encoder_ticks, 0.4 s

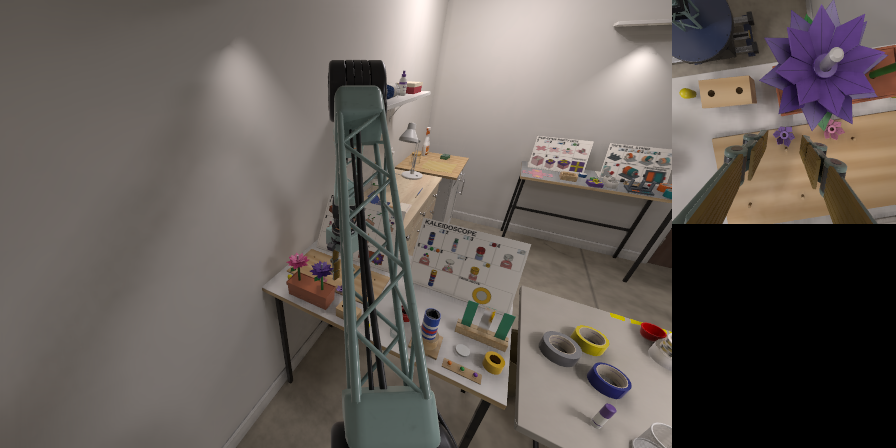R joints 57 52 102 2 26 48, 465 -655 83, 1 1 -100, 96 -29 1, 57. Torso joints 230. Base. Camera 26 132 884, 44 -74 -51, -86 -51 0
2695,2638,3207,2076,2348,2590,57,230,0,0,2048

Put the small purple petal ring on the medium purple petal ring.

2708,2672,3199,2146,2331,2514,57,230,0,0,2048
